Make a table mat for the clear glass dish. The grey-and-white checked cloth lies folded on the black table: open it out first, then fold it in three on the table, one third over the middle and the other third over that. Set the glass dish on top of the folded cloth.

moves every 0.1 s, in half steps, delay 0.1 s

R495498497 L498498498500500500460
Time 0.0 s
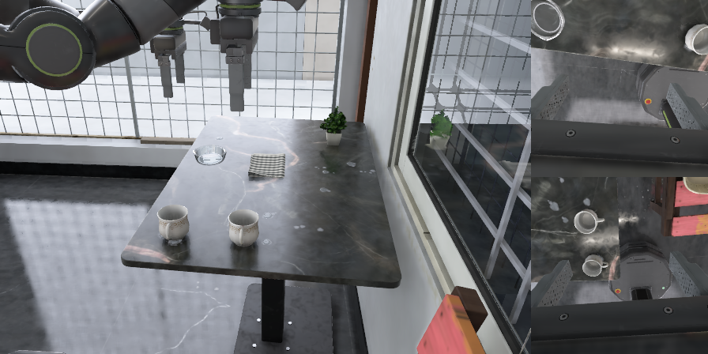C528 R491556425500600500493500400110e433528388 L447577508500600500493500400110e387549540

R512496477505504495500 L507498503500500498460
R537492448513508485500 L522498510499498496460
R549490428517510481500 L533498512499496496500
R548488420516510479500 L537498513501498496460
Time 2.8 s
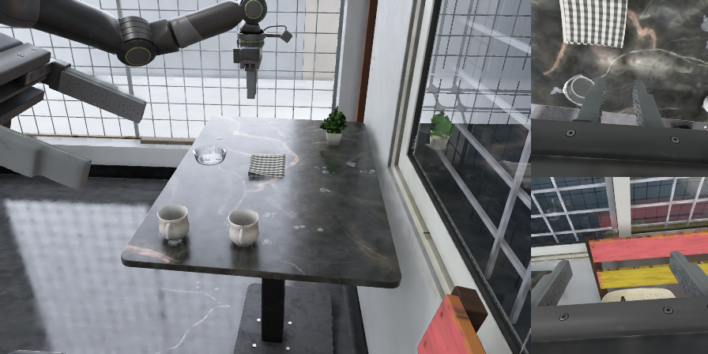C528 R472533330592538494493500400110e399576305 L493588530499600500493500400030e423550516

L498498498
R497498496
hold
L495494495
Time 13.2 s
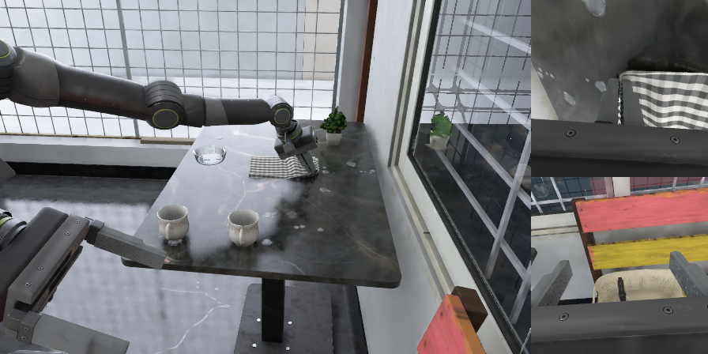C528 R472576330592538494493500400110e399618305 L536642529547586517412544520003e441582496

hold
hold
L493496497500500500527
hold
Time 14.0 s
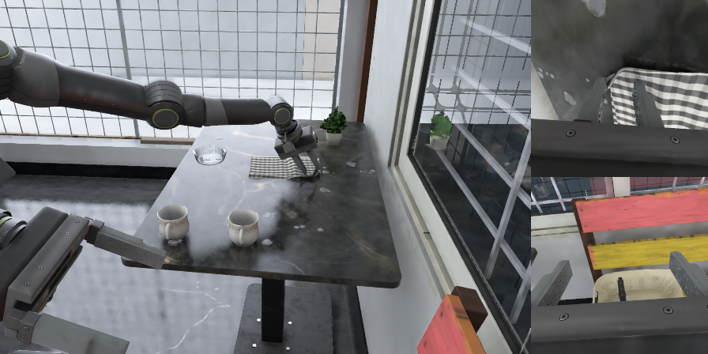C528 R472576330592538494493500400110e399618305 L536642529547586517412544520030e441582496

L493494497498498498500
L496476499493486497500
L496460503489474496500
L491460506487470494500
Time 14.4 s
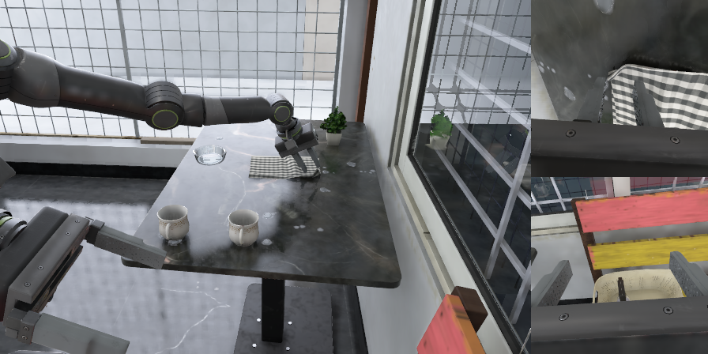C528 R472576330592538494493500400110e399618305 L536639529547586518412546512030e440583497

L481472510485470497500
L476480513484470501500
L474484511482470503500
L472488511482470503500
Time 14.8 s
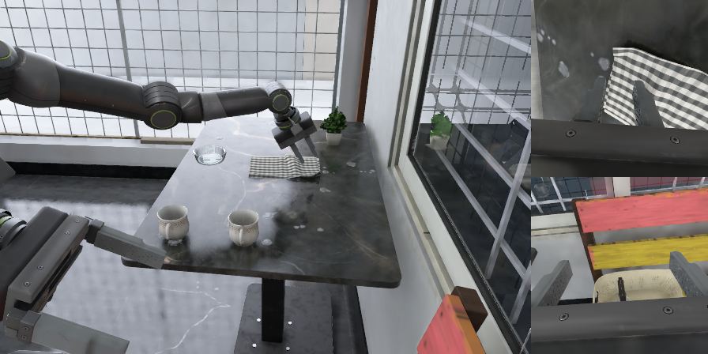C528 R472575330592538494493500400110e399618305 L533633532544588518413546486030e438584500

L468490514484470503500
L468492516484470503500
L468494516482470501500
L469492518482470501500
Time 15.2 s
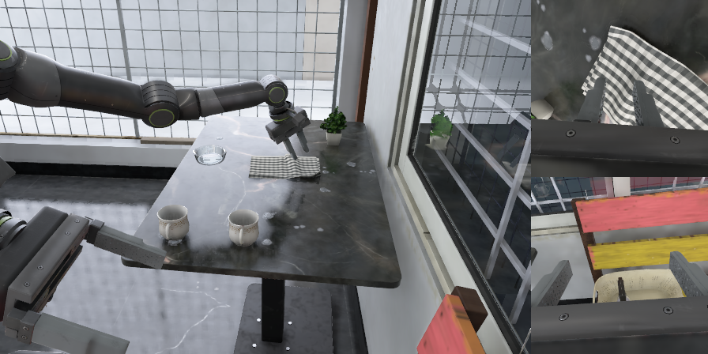C528 R472576330592538494493500400110e399618305 L527632535538591516418541460030e436584504

L469492518484470503500
L471494518484470501500
L469494520484470501500
L470494522484470501500
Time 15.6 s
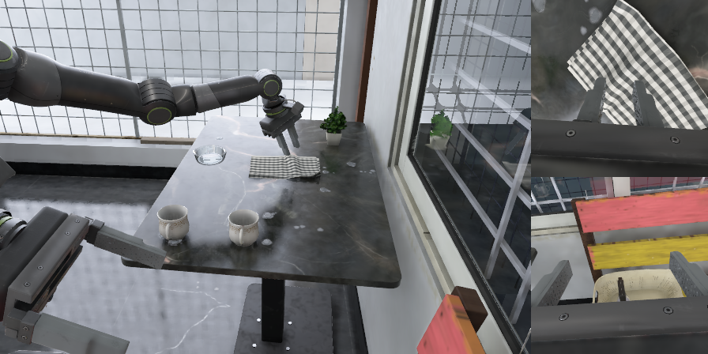C528 R472576330592538494493500400110e399618305 L521631540534593512430534437030e433584508

L470494522484470501500
L468498522484470501500
L466498525486470501500
L466498525486470501500
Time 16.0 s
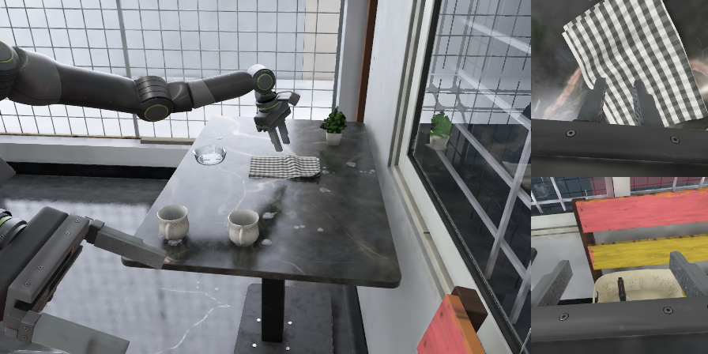C528 R472576330592538494493500400110e399618305 L515631544531595509444525421030e430584513

L464500527484468501500
L463502529484468501500
L459504532484470501500
L457508532484470499500
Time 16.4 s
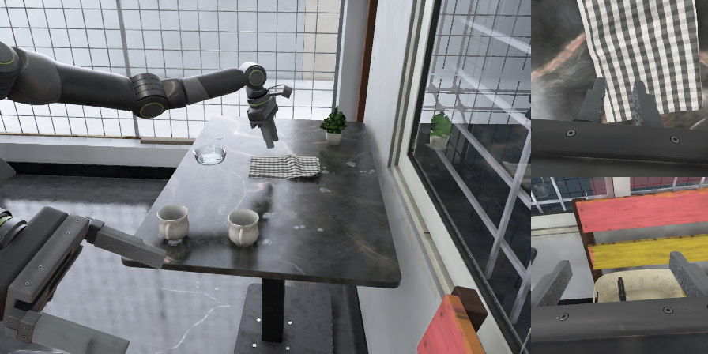C528 R472576330592538494493500400110e399618305 L507632552528596504468513406030e425584519

L456512535486470499500
L454520537486472501500
L456526535488476500500
L469518520494486501500
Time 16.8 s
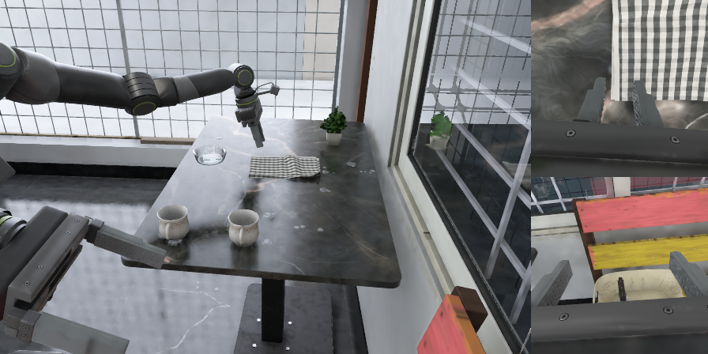C528 R472575330592538494493500400110e399618305 L499635559528596499487503401030e419585525

hold
hold
hold
hold
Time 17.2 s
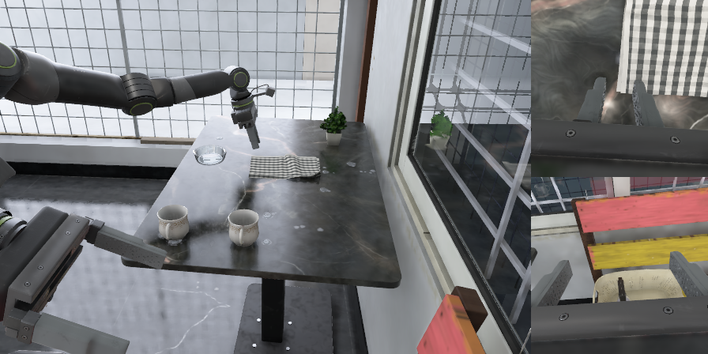C528 R472576330592538494493500400110e399618305 L496638562527596499493500400030e416585526

hold
L496512491500500502500
L497526482503500506500
L497528484
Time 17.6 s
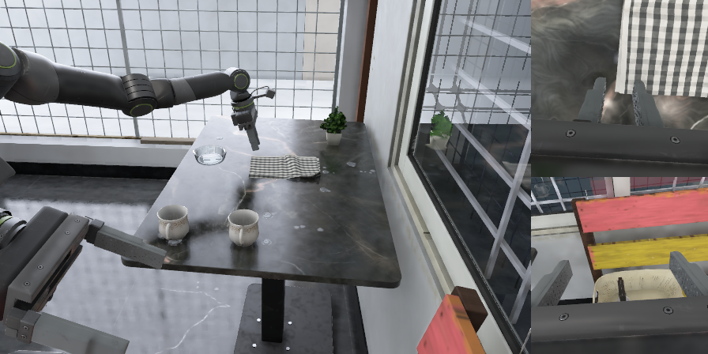C528 R472575330592538494493500400110e399618305 L495640561526597499493501400030e417586526

L497522493502500502500
L495518497
L497514496
hold
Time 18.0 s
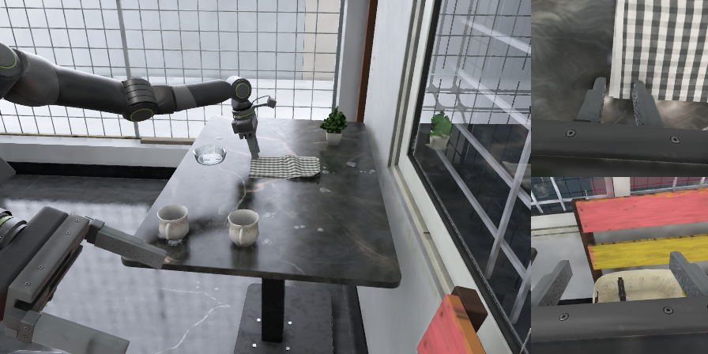C528 R472575330592538494493500400110e399618305 L495645560525597500493502400030e417589524

hold
L498500498
hold
L498500498500500500482
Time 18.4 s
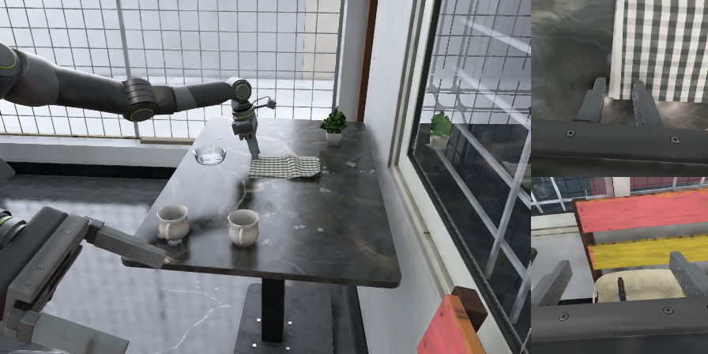C528 R472575330592538494493500400110e399618305 L495646560525597500493502400030e418589524

hold
hold
hold
hold
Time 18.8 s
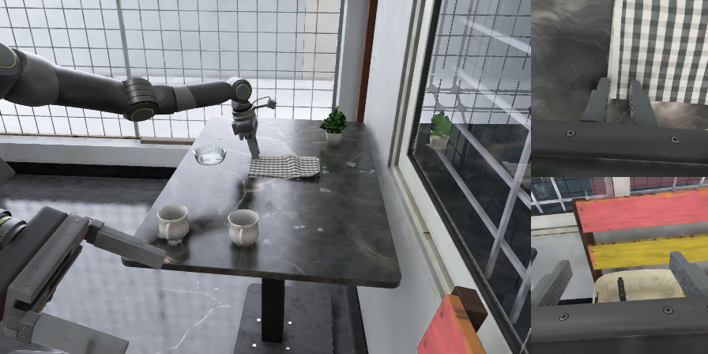C528 R472576330592538494493500400110e399618305 L495646559525597500493501400015e418588524

hold
hold
hold
L496498499500500500494
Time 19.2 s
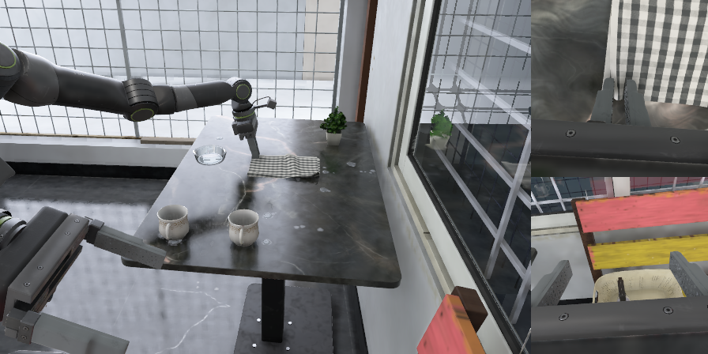C528 R472576330592538494493500400110e399618305 L495646559525597500493501400012e418588524

L498496498500500500494
L498496498502500500494
hold
hold
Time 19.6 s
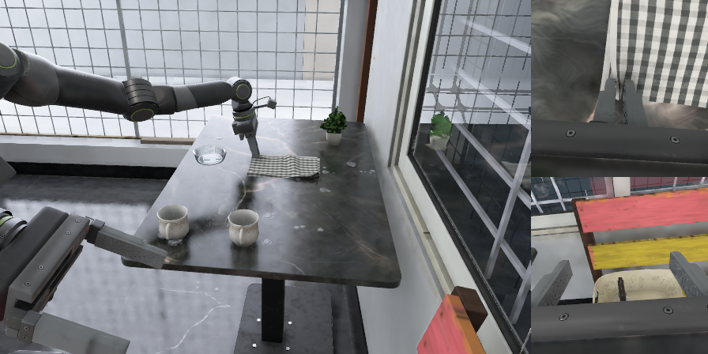C528 R472576330592538494493500400110e399618305 L495645560524597500493502400008e418589524

hold
hold
hold
L502490487506494499500
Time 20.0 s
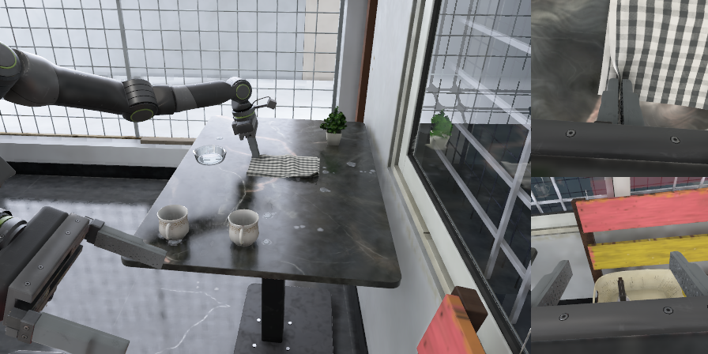C528 R472575330592538494493500400110e399618305 L495645559524597500493502400003e418589524

L505482475512486500500
L504482469514484499500
L505482471514486499500
L503488481508490500500
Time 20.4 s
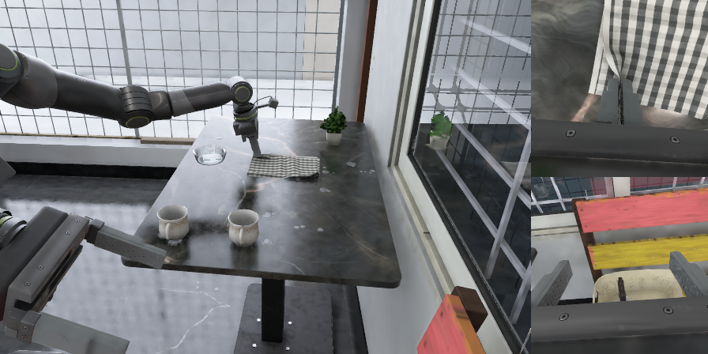C528 R472575330592538494493500400110e399618305 L497643555524597509501509400002e415593523

hold
hold
hold
L506494489512492500500
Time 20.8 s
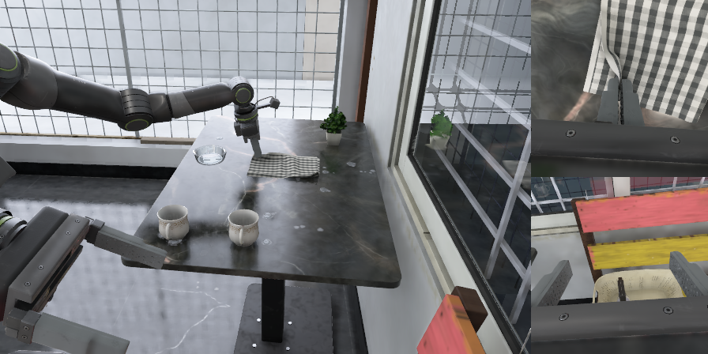C528 R472576330592538494493500400110e399618305 L497642553524596514506513401002e415595522

L512488477525482501500
L514488467529478503500
L514488465529478503500
L511492459525476503500
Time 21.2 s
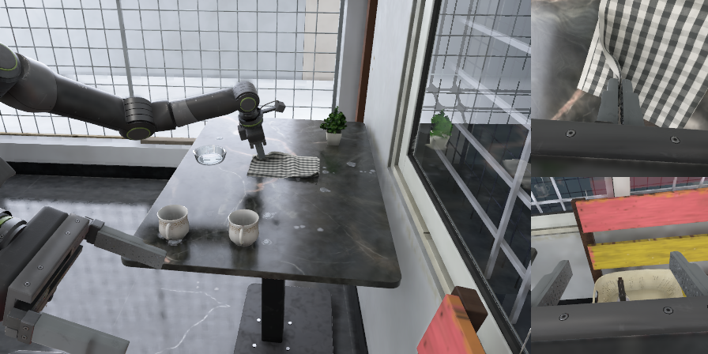C528 R472575330592538494493500400110e399618305 L500640549520593530516527405002e417599517

L510494455523476506500
L511496451519478505500
L512496447515480503500
L510496447509482502500
